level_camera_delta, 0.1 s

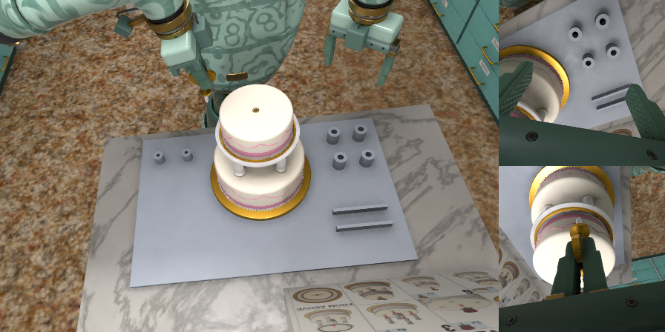R -109 476 486, 21 98 3, -7 -1 100, 5. L 172 526 550, 0 100 0, 84 0 -54, 100. Base. Camera 784, -5 84 53, 100 6 0

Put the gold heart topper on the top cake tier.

R545471492499500499495 L500500500500500500500 B500500500
